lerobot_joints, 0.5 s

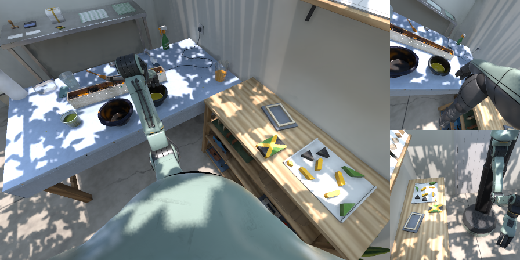R joints -24 38 104 -15 -108 15, 677 230 291, 0 0 -100, 100 0 0, 115, tips 19 -13 148, 27 125 149, 5 126 150, -16 126 145. Torso joints 705. Base. Head 0 56. Camera 101 0 823, 56 0 -83, 0 -100 0
{"j1.pos": -23.9, "j2.pos": 38.1, "j3.pos": 104.5, "j4.pos": -14.8, "j5.pos": -107.5, "j6.pos": 14.9, "grip.pos": 100, "thumb_x.pos": 19.4, "thumb_y.pos": -12.7, "thumb_z.pos": 147.6, "index_x.pos": 27.3, "index_y.pos": 125.1, "index_z.pos": 149.1, "middle_x.pos": 5.1, "middle_y.pos": 125.7, "middle_z.pos": 149.9, "ring_x.pos": -16.2, "ring_y.pos": 126.1, "ring_z.pos": 145.4, "t1.pos": 705.0, "forward.pos": 0.0, "left.pos": 0.0, "turn_left.pos": 0.0, "pan.pos": -0.1, "tilt.pos": 56.0}

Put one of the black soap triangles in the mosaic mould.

{"j1.pos": -23.8, "j2.pos": 38.0, "j3.pos": 104.7, "j4.pos": -14.8, "j5.pos": -107.6, "j6.pos": 14.9, "grip.pos": 100, "thumb_x.pos": 19.3, "thumb_y.pos": -12.7, "thumb_z.pos": 147.6, "index_x.pos": 27.3, "index_y.pos": 125.1, "index_z.pos": 149.1, "middle_x.pos": 5.1, "middle_y.pos": 125.7, "middle_z.pos": 149.9, "ring_x.pos": -16.3, "ring_y.pos": 126.1, "ring_z.pos": 145.5, "t1.pos": 705.0, "forward.pos": 61.6, "left.pos": -8.1, "turn_left.pos": -15.2, "pan.pos": 0.1, "tilt.pos": 56.0}
